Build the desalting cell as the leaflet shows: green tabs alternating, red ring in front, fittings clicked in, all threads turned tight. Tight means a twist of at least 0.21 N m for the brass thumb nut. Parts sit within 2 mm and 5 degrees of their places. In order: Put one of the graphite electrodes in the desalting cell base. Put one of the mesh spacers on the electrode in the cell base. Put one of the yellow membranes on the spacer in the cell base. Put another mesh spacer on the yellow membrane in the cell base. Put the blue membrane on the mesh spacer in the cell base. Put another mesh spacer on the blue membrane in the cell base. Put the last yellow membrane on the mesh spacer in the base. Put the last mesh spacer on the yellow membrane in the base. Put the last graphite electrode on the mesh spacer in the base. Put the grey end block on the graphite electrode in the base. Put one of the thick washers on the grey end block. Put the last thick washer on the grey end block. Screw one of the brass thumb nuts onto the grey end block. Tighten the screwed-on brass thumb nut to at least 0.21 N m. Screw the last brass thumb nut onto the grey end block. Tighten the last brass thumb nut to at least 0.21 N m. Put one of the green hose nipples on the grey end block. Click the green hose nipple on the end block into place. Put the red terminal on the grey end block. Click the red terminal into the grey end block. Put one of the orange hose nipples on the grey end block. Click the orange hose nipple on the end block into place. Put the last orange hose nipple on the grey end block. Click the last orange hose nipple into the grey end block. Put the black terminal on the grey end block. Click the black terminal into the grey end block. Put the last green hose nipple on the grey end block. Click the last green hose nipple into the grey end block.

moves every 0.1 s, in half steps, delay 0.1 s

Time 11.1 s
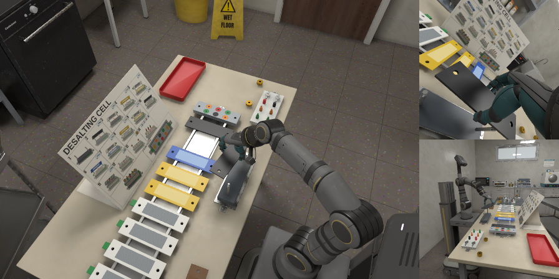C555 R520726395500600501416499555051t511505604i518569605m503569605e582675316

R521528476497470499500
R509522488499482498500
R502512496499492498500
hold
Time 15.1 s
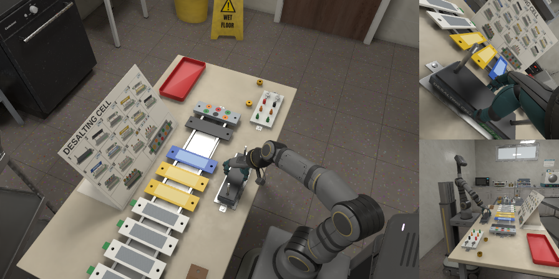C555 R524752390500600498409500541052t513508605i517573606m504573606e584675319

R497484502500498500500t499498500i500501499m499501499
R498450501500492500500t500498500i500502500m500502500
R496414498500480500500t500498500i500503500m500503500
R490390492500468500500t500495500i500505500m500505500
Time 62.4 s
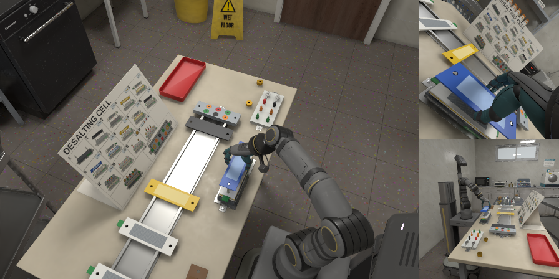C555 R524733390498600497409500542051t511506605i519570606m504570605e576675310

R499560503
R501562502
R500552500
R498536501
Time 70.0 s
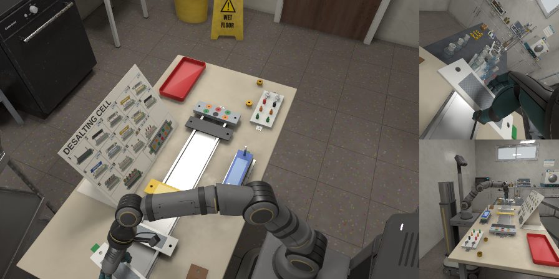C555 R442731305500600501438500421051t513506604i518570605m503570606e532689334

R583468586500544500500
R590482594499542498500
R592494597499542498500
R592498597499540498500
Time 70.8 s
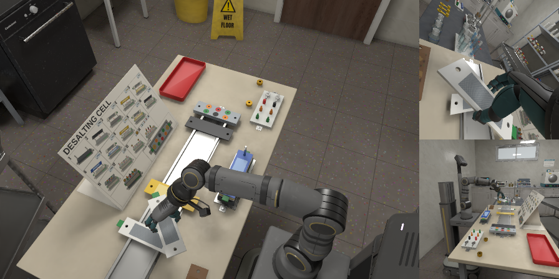C555 R472726336499600500408499462051t513506604i518570605m503570606e567674322

R593498599501538497500
R592498597500540500500
R593498599499540498500
R593500599499540498500e518508467
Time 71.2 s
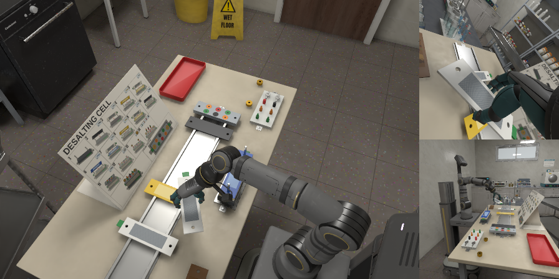C555 R488726353499600500401499485051t513506604i518570605m503570606e576675314

R592500597501538497500
R592500597501538497500
R592500597501538497500
R593500599501540497500
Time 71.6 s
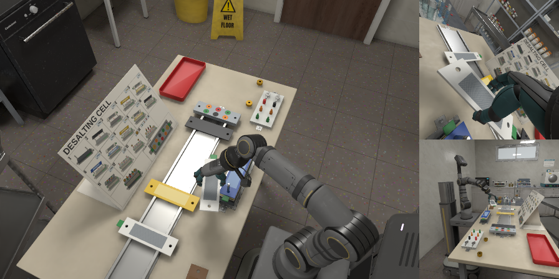C555 R504726370499600500400499508051t513506604i518570605m503570606e578676309

R590504598502540499500
R586508591502538499500
R565520571500532500500
R543530546499524498500
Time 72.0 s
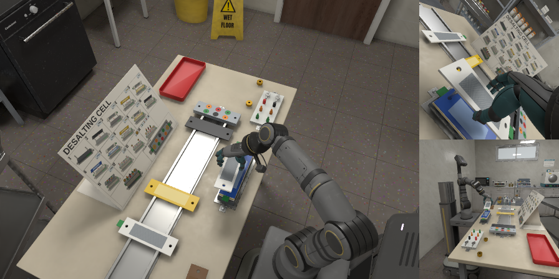C555 R520726386499600500405499531051t513506604i519570605m502570606e578676309

R520526523499514498500
hold
R501504502502502499500
R498500501
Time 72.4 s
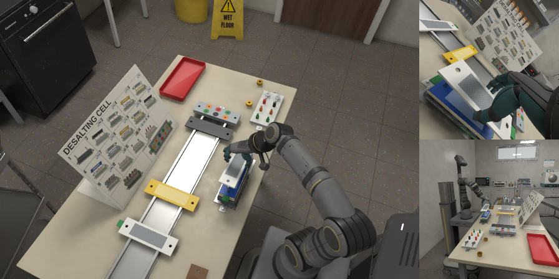C555 R524730390500600500408500539051t513506604i519570605m502570606e577675310

R498500501
hold
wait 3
R497500502
hold
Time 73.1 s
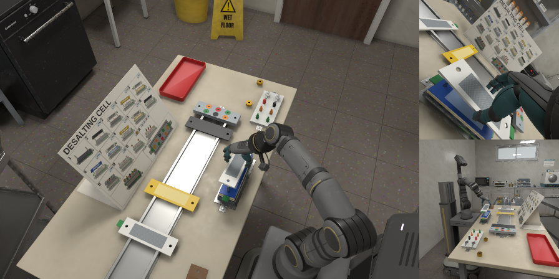C555 R524730390500600500408500539051t513506604i519570605m502570606e577676310

hold
hold
hold
R500504500506496499500
R499506498512492497500
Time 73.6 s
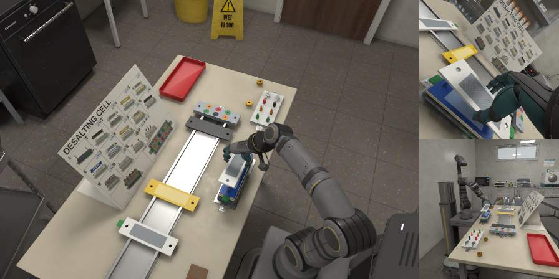C555 R524730390500600500408500539051t513506604i519570605m502570606e577675310

R499510498512492497500
R497510499
R497508502502498499500
R497504502
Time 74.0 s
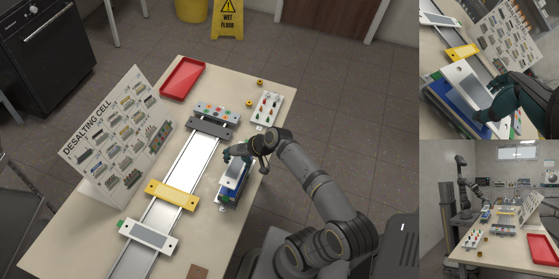C555 R524732390501600506407498536051t513506604i518570605m502569606e578676309

R498502501
hold
R500502500
R501502502
hold
R499502503
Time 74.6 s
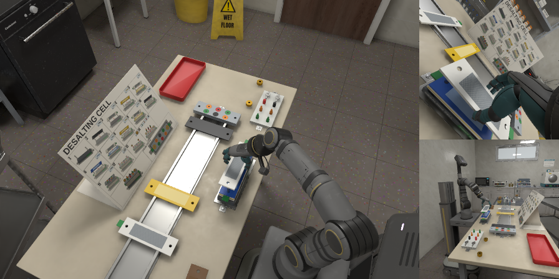C555 R524733390501600506407499536051t513506604i518570605m502569606e578676309

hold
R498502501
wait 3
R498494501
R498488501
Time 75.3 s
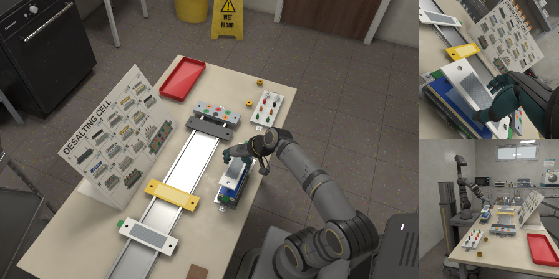C555 R524733390501600506407499536051t514506604i518570605m502569606e578676309

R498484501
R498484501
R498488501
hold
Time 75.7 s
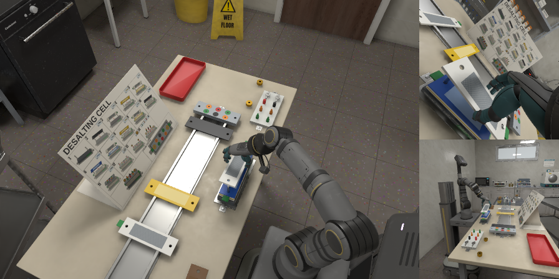C555 R524731390501600507407499536051t513506604i518570605m502569606e578676309

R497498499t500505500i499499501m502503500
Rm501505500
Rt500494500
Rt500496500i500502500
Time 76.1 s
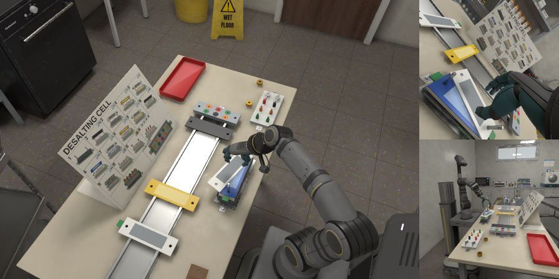C555 R524730390501600506407499535042t513514604i518568606m504568605e578676309

hold
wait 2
Ri500501500m500499500
Rt500495501i499506501m500491498
Rt500488501i497512500m500475484
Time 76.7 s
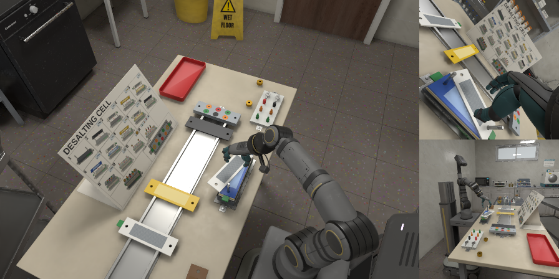C555 R524730390501600506407499535047t513510604i518570606m504570605e578676309

Rt500483499i496516498m501470468
Rt500484498i496513497m502477464
hold
Ri499503499
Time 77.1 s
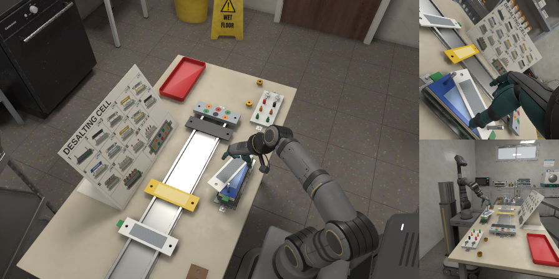C555 R524730390501600506407499535057t513492604i513587604m505538571e578676309

Rm500499495
Rm500500496
R498502504500502500500t500503501i500493501
R490508511498512501500t500508501i500490498
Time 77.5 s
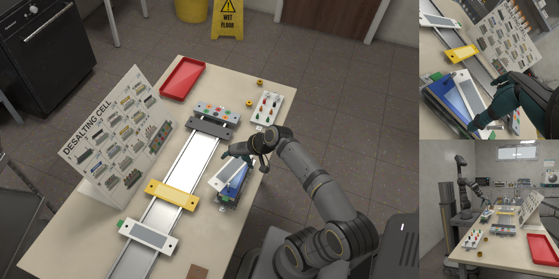C555 R524730390501600506407499536060t513489603i513589604m505536563e578676309

R482516520495524503500t500511498i500491497
R481532523492534502500t500511493i500493494
R483546519492540502500t500505495i500496495
R489554513492540502500t500503495i500497496
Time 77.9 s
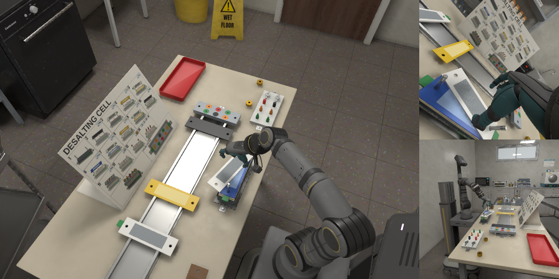C555 R521734393501600503413499549041t513502601i513576600m505536562e577675311

R492548507495534503500t500503499i500497499
R498532504t500507499i500493499m500500498
R498516501500510500500t500501498i500501500m500500501
Rt500499498m500500501
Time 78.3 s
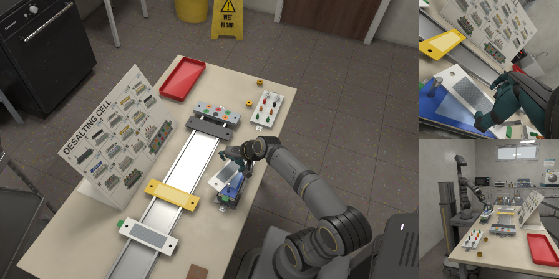C555 R520741394500600500423500563034t513506598i513571597m505536561e575675311

Ri500504500m500500501
hold
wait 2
R500514500
R500530500
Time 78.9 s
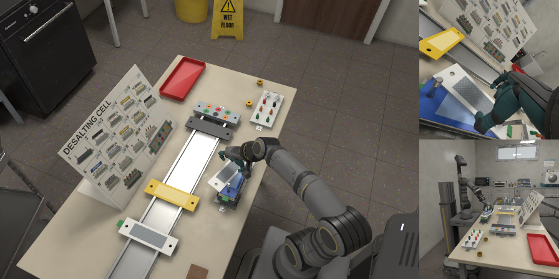C555 R520741394500600500423500564038t513504596i513574597m505536562e575675311

R499536503
R499530503
hold
hold
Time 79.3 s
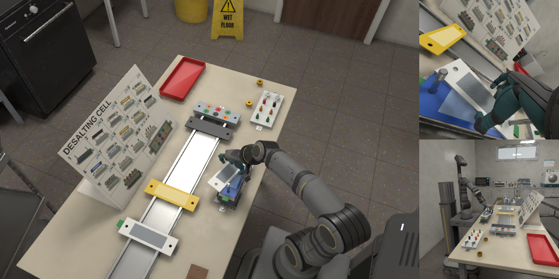C555 R520747394500600500423500564038t513504596i513575597m505536562e575675313

hold
R498506501t500502497i500497496
Rt500505495i500495494
R498506501
R498504501t500501501i500499501
